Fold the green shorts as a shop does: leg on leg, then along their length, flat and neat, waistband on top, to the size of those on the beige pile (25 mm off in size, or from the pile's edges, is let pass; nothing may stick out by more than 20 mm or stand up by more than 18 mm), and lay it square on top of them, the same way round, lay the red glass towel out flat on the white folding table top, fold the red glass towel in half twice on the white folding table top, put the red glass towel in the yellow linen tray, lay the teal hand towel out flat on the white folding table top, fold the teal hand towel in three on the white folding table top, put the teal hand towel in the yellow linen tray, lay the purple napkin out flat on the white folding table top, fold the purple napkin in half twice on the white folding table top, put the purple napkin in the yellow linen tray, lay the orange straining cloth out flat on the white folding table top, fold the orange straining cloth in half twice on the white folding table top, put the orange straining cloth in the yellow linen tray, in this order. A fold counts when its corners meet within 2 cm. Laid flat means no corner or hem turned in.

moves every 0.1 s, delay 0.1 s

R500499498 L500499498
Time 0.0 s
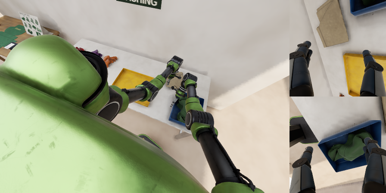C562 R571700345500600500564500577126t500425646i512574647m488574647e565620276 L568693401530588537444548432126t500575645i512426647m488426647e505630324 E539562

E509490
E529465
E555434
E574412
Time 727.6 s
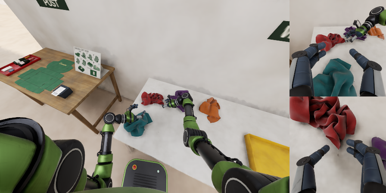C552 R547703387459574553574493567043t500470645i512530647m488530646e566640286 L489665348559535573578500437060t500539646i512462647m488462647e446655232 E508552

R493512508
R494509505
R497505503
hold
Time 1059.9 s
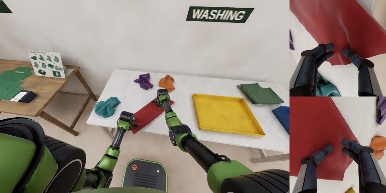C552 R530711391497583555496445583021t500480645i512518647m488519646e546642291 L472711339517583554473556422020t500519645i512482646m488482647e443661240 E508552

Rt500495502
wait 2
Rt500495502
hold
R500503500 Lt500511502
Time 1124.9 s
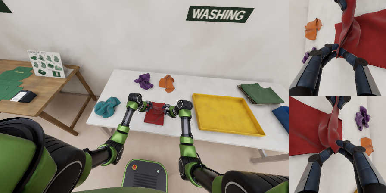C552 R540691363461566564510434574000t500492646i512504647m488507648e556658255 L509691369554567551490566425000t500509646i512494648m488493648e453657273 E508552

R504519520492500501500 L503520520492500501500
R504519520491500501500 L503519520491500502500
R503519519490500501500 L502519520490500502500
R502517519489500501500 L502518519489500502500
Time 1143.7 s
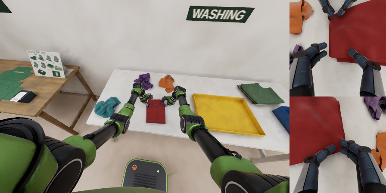C552 R546708395459579546513455589009t500486645i512513647m488512646e562630303 L513701393551580531487543411054t500536646i512465647m488465646e462638308 E508552

Rt500504500i500495500m500495500
Rt500505500i500495500m500495500
Ri500495500
Rt500501500i500499500m500499500
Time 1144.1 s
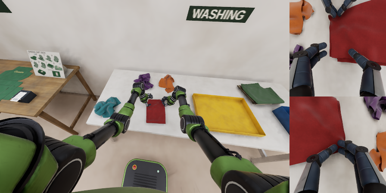C552 R546708395459579546513455589000t500492645i512507647m488506647e562630302 L513701393551580531487543411055t500536646i512464647m488465646e462637309 E508552

Rt500504498i500496498m500496498
Rt500509496i500493497m500492497
Rt500512494i500490496m500490496
Rm500491496
hold
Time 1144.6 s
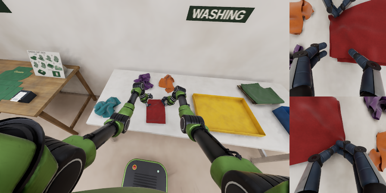C552 R546708395459579546513455589000t500496644i512503645m488503646e562630302 L513701393551580531487543411055t500536646i512464647m488465646e462638308 E508552

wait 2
R499497498501498499500t500507497i500495498m500494498 L501499494502500502500t500499500i500501500m500501500
R498495497502496497500t500508496i500494497m500494497 L501499489505501505500t500496500i500504500m500504500
R497493496503493495500t500504498i500497498m500497498 L503499482508502509500t500496499i500503500m500502500
R496492495504491493500t500498500i500503500m500503500 L503499477511502511500t500497500i500503500m500503500
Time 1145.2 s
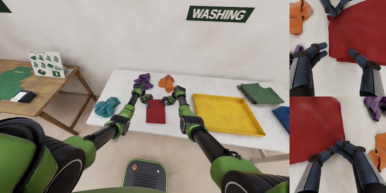C552 R545707395459579546509454588000t500496644i512503646m488502646e562631302 L513701391549581534485546412051t500535646i512466647m488466646e462639306 E508552

R495492495505489492500t500492502i500509501m500509501 L503499474512502513500t500495500i500505500m500505500
R495493495506488491500t500493502i500507501m500507501 L503499473512503513500t500495500i500505500
R495496495506488491500t500492502i500508501m500508501 L502499473511503512500t500495500i500505500m500505500
R495497495506487491500 L501500474510503510500t500495500i500505500m500505500
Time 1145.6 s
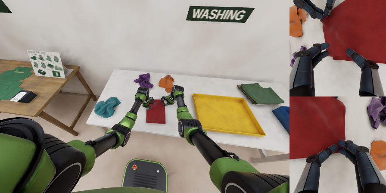C552 R541707392460580545492449585003t500490645i512509646m488509646e558636297 L512703381537582544475555420042t500529646i512471647m488471646e462648291 E508552

R494499494506487492500t500495500i500505500m500505500 L500501474507502508500t500496500i500505500m500505500
R493499493507486492500 L500501474505503506500i500502500m500502500
R494499493507485492500t500497500i500503500m500503500 L500501473503503504500t500493498i500505499m500505499
R494499492507484492500t500497500i500503500m500503500 L499502473502503504500t500499500i500502500m500501500
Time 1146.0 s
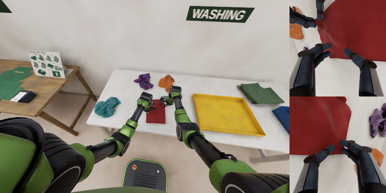C552 R539706390461581544473444578013t500484646i512514646m488514647e556639293 L512703372531581550468558425033t500525646i512475647m488475646e461653281 E508552

R493499493507484492500m500503500 L499503474502503503500t500496499i500504499m500503499
R493500492507485492500t500497500i500503500m500503500 L499504476502503503500t500499501i500503501m500502501
R494501493506487493500i500502500 L499507479502502503500t500497500i500504500m500504500
R494503493505489494500 L499509482501502503500
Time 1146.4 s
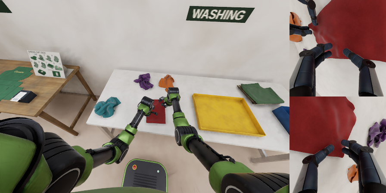C552 R537706388460581544454441566019t500481646i512517646m488517647e553643289 L512705363530581551463559428026t500521645i512479647m488478646e459656273 E508552

R495505495503492496500 L500511487501501502500t500499500i500501500m500501500
R497507496502496498500 L500511492t500495499i500504499m500503499
L500508496t500499500i500501500m500501500
Lt500494498i500505498m500505499
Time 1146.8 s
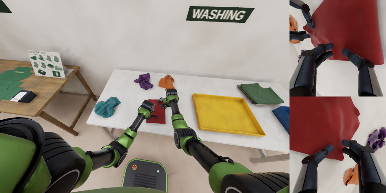C552 R536709386460581543445441560021t500481646i512518647m488518647e552645287 L512708360528581551460559429020t500518645i512482646m488481646e458658269 E508552

Lt500500501i500501500m500500501
Lt500502501i500500501m500500501
Li500498501m500499501
hold
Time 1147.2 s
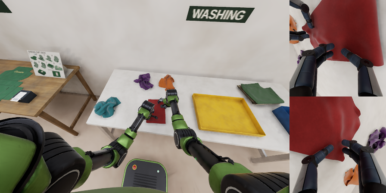C552 R536709386460581543445441560021t500481646i512518647m488518647e552645286 L512709359528581551460559429019t500518645i512482647m488481647e458658269 E508552

hold
hold
L500499500
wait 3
R499500499 L500500499
L500501499
R500501499 L500502499
R500502499 L500502499
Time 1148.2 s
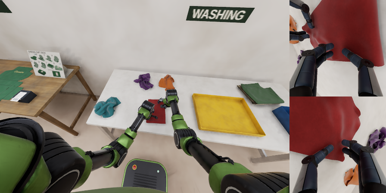C552 R536709386460581543445441560021t500481646i512518647m488518647e552645286 L512709359528581551460559429020t500519646i512482647m488482647e458658269 E508552

R500503499 L500502499
R500503499 L500502499
R500502499 L500503499
R500502499 L499503499
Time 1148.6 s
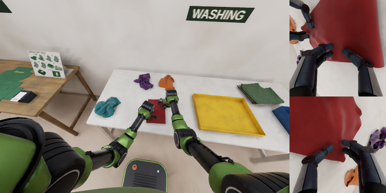C552 R536710386460581543445441560021t500481646i512518647m488518647e552645286 L512710359528581551460559429020t500519646i512482647m488482647e458658269 E508552

R500502499
L500502500
hold
Rt500499500 L500501500
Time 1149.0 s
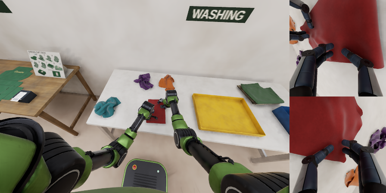C552 R536711386460581543445441560019t500482645i512518647m488518647e552645287 L512711360528581551461559429019t500518645i512482647m488482647e458658269 E508552

hold
Lt500503501
hold
Rt500498501 Lt500504501
R501500497500501500500 L498500500500502500500
R503500494500502500500t500497501 L495500501500503500500
R506500489500504500500 L493500503500505500500t500505502
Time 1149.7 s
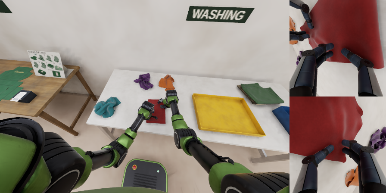C552 R536711386460581544446441560019t500482645i512518647m488518647e552645287 L512711360529581551460559430019t500518645i512482647m488482647e458658269 E508552

R508500485500506500500 L491500505500506500500
R508500482500507500500 L491500506500507500500
R508500482500507500500t500496501 L491501507500507500500
R506500481500506500500 L491501508500507500500
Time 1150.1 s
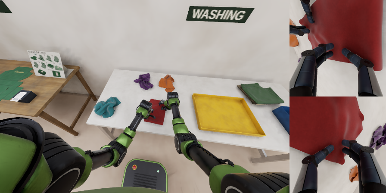C552 R539711381463581546450441563019t500482645i512518647m488518647e553648281 L509711361533581549455559433020t500519646i512482647m488482647e457658270 E508552

R505500481500507500500 L493501509500507500500t500505501
R504501480500507500500 L494501510500507500500
R503501480500507500500 L495501510500507500500
R502501480500506500500 L495501510501507500500
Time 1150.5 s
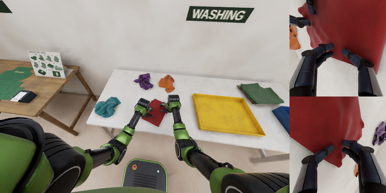C552 R541711375468581549455441567020t500481645i512518647m488518647e554652274 L507711365537581545449559437020t500519645i512482647m488482647e457657272 E508552

R501500480500506500500t500496501 L496501510501507501500
R499500480500506500500 L498501510500507501500
R498500480500507501500 L499501510500507500500
R497500480500507501500t500496501 L500501510500507500500
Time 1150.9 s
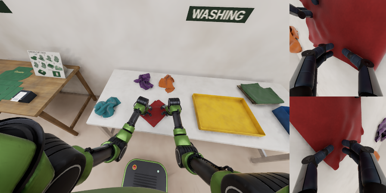C552 R542711369471581552460441570020t500481645i512518647m488518647e554655267 L506711368540581542444558441020t500519645i512482647m488482647e458656275 E508552

R497500480500507500500 L501501510500507500500
R496501480499506500500 L502501510501507500500
R496501481500506500500 L503501509500507500500
R494501481500506500500 L504501509500508500500
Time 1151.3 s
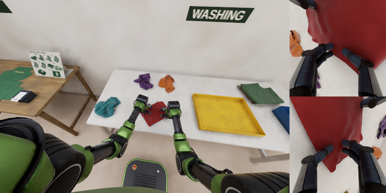C552 R541711362476581554466441573020t500481645i512518647m488518647e553657260 L507711372544581539439559447020t500519645i512482647m488482647e458655279 E508552

R493500480500507500500 L505501509500508500500
R492500481499507500500 L506501509501507500500
R492501481499507501500 L507501508501507500500
R490501482500506501500 L508501507500507500500
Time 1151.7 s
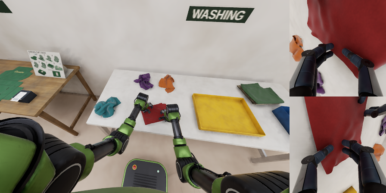C552 R539711356480581555473441576021t500481645i512518647m488518647e553659253 L509711375547581535435559452021t500520645i512482647m488482647e460653283 E508552

R490501482500506500500 L509501507500507500500t500504502
R491501485500506500500 L508501506500506500500
R492501489t500496502 L507502504500505500500
R495501493
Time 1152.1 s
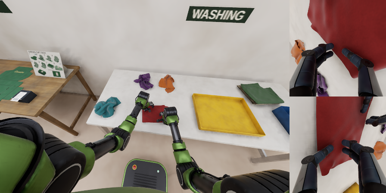C552 R536711351484581557479441578020t500481645i512518647m488518647e553660248 L511711377550581531431559457020t500519646i512482647m488482647e462651287 E508552

R497501496500501500500
R499501498 Lt500504501
hold
hold
R499497499500499500500 L500497498501499500500
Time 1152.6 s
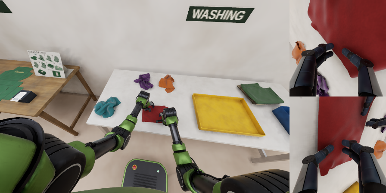C552 R535711350485581557480441578020t500481646i512518647m488518647e553660246 L512711377550581530430559459020t500519646i512482647m488482647e462650289 E508552

R500493500500497500500t500495501 L499492497501497500500
R500490505500493500500 L498489493501493500500t500504501
R501489511500489501500t500498500 L496489489501489500500
R502491517500487501500t500502499 L495491483500486500500t500498499
